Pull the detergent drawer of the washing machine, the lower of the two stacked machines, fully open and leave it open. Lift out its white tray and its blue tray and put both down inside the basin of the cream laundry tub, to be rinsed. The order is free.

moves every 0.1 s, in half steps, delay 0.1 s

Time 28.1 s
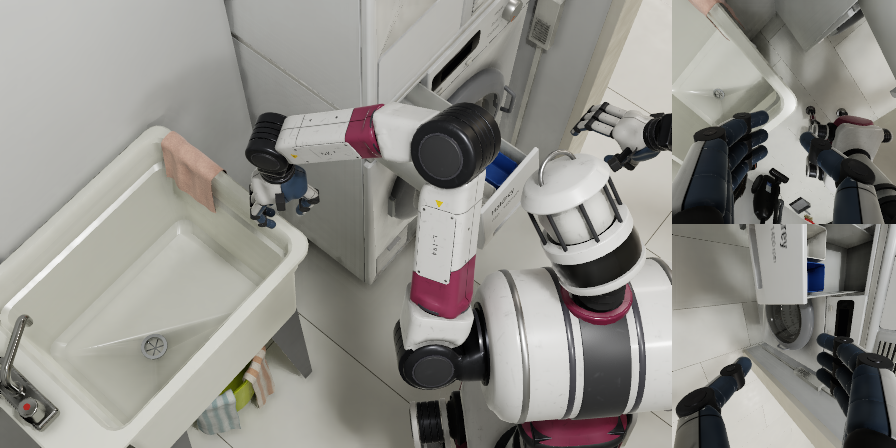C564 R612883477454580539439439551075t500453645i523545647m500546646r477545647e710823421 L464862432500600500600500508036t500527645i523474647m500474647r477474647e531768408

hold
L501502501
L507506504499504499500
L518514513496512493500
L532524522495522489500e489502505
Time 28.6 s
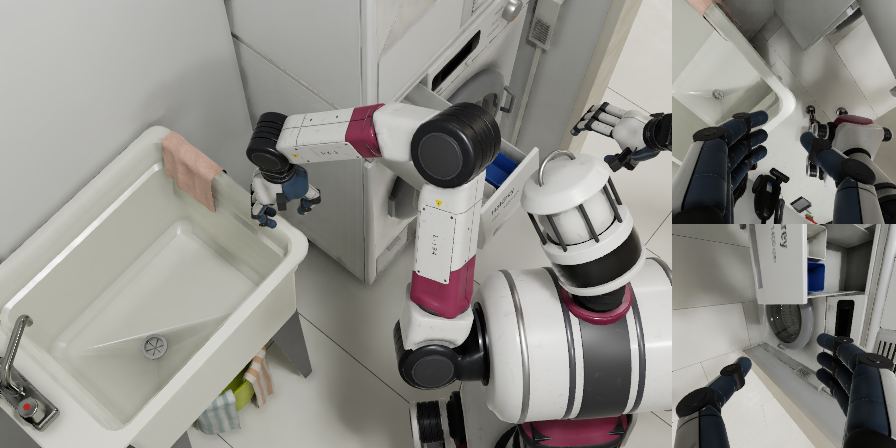C564 R612883477454580539439440552075t500453645i523545647m500546646r477545647e710823421 L465863432501600499600499506037t500528645i523473647m500473647r477473647e531768408

L547536529490530484500e484506510
L566544534489538480500e484510515
L581548538489546474500e481514521
L595550539489554469500e477516522
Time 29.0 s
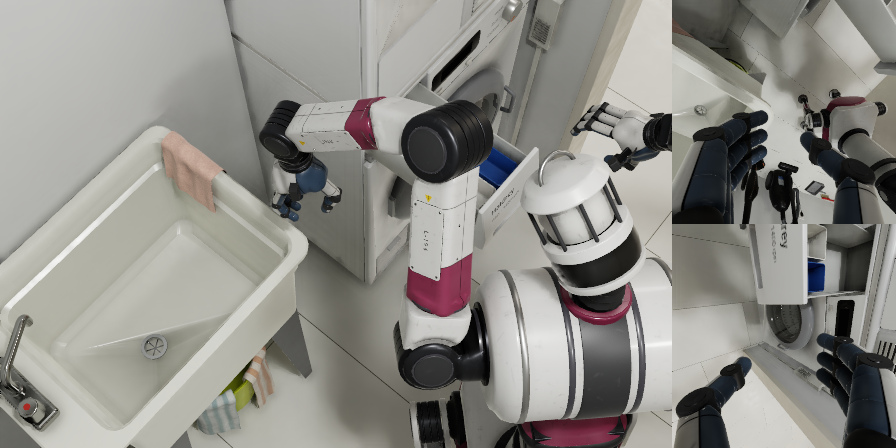C564 R612883477454580539439440552075t500453645i523545647m500546646r477545647e710823421 L475870437510599492598489486037t500528645i523473647m500473647r477473647e528770411

L611552538491560464500e474520525
L628550535491564459500e474524528
L639542530492566455500e473524526
L647532520494568450500e468524525
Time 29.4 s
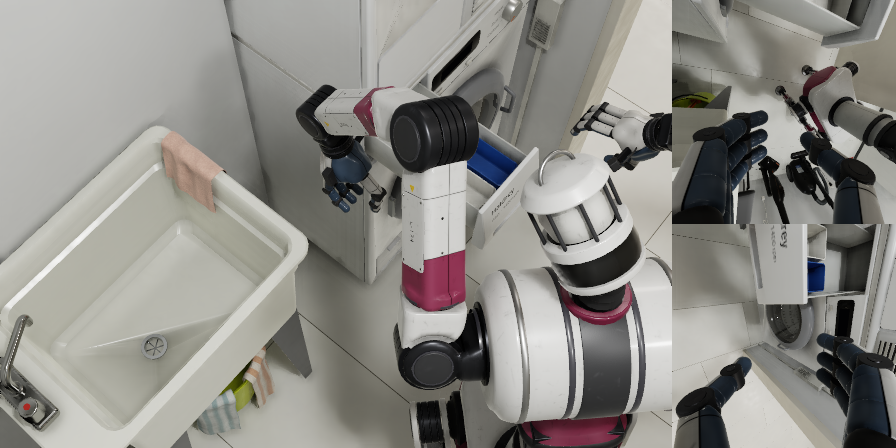C564 R612884477454580539439440552075t500453645i523545647m500546646r477545647e710823421 L502882445530592473573460445037t500528645i523473647m500473647r477473647e524774416

L645522510495572452500e466526525
L633512494497572453500e464526523
L614506483498572460500e461526520
L594502479502572468500e457524516
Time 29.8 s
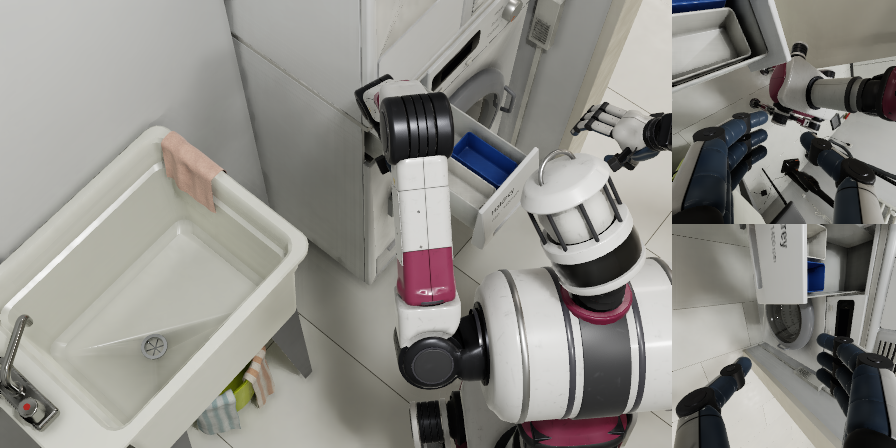C564 R612883477454580539439440552075t500453645i523545647m500546646r477545647e710823421 L528885446538580453527442423037t500528645i523473647m500473647r477473647e518780422

L578498486509570475500e460526516
L564496503517566483500e464522512
L556496521527558491500e470522512
L552492539535550494500e470520509
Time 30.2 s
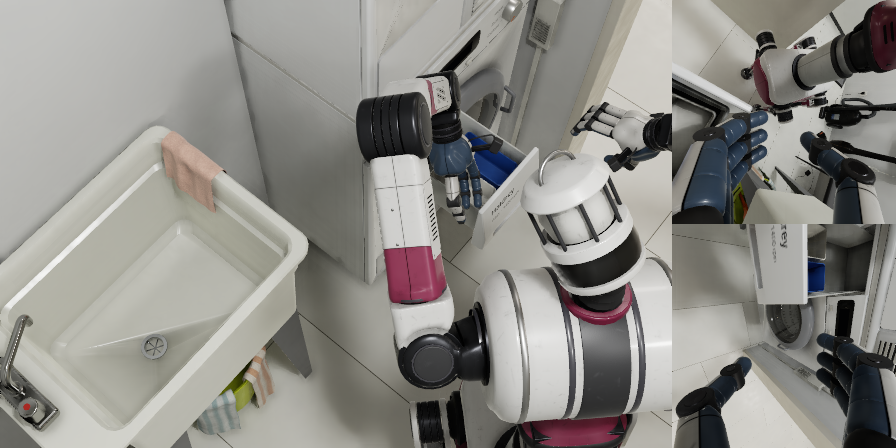C564 R612883477454580539439440552075t500453645i523545647m500546646r477545647e710823421 L547885444520578441470448420037t500528645i523473647m500473647r477473647e511785425

L550486552540540495500e474514505
L550480558543532495500e479512504
L550470560543526492500e477510502
L547468555540522492500e480510502
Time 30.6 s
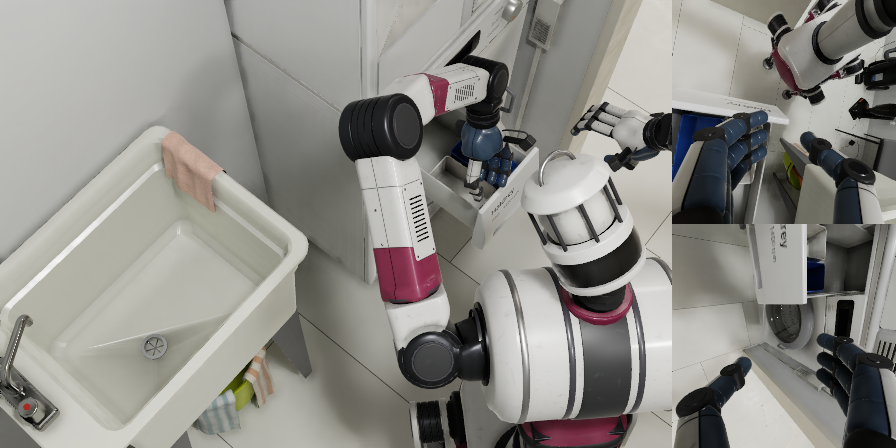C564 R612884477454580539439440552075t500453645i523545647m500546646r477545647e710823421 L558882455509592463445473421037t500528645i523473647m500473647r477473647e506788427

L540466550536516491500e483506502
L535468542528512492500e486504500
L526472533521508493500e492502500
L517482520514504495500e494500500
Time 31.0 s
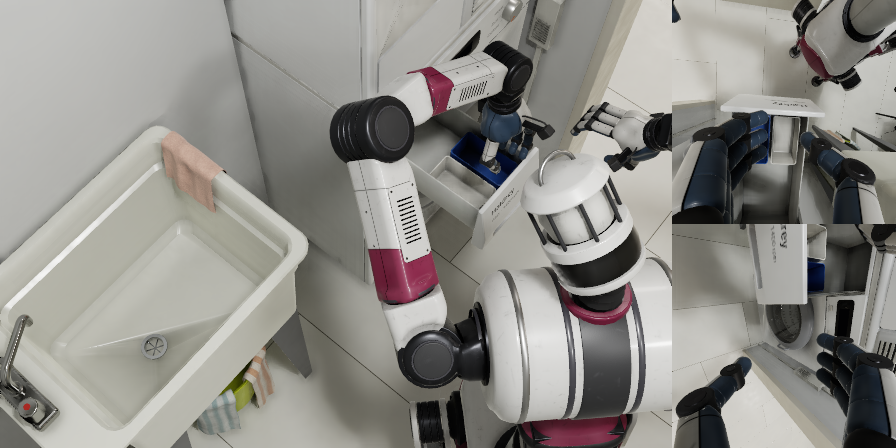C564 R612883477454580539439440552075t500453645i523545647m500546646r477545647e710823421 L565876465511598482436494424037t500528645i523473647m500473647r477473647e502790427

L507490510e496502498
L501496501503500500500e497502500
hold
hold
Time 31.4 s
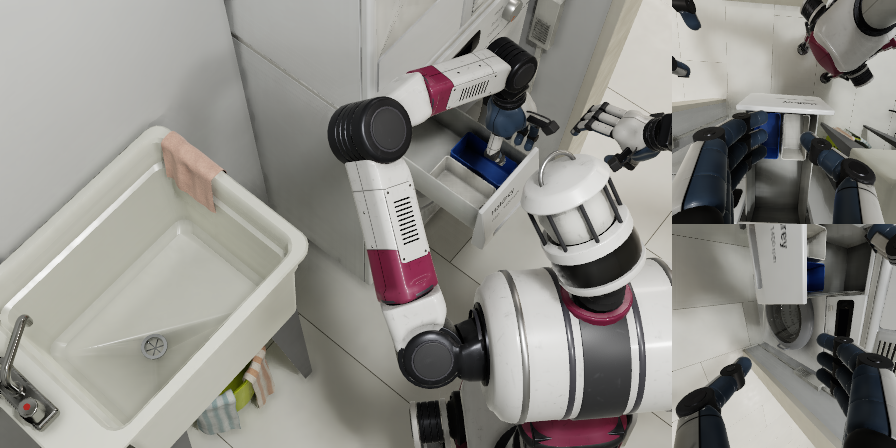C564 R612883477454580539439440552075t500453645i523545647m500546646r477545647e710823421 L568873468513599489434500425037t500528645i523473647m500473647r477473647e502790427

hold
L500500500
hold
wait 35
L491512505
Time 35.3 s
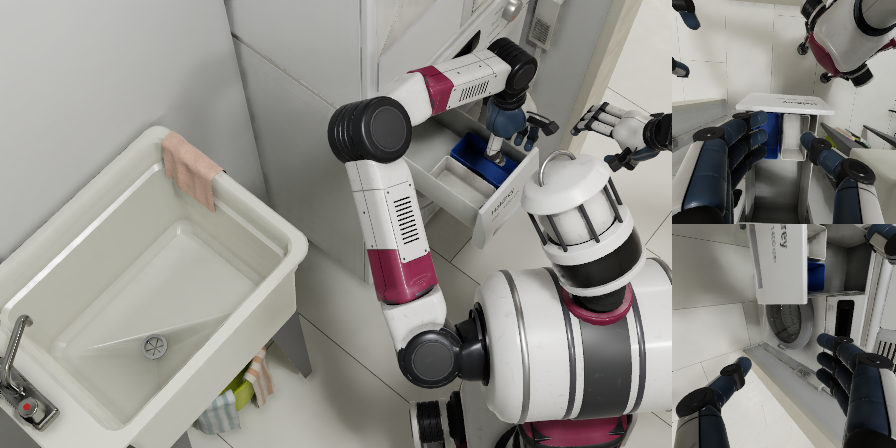C564 R612883477454580539439440552075t500453645i523545647m500546646r477545647e710823421 L567873468513599489434500425037t500528645i523473647m500473647r477473647e502790427

L484526512
L474542522
L468552528500502500500
L464558529
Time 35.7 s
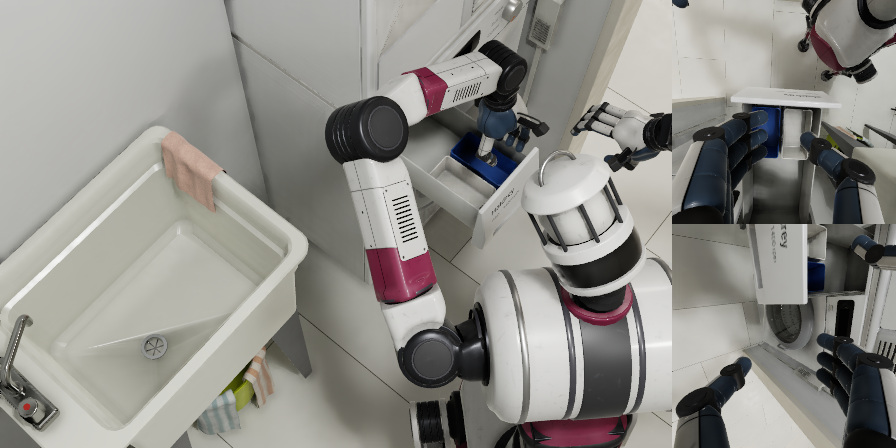C564 R612884477454580539439440552075t500453645i523545647m500546646r477545647e710823421 L564880471513598488434500425037t500528645i523473647m500473647r477473647e500793428

L463560530
L464562529
L468562528
L478562518e490540515
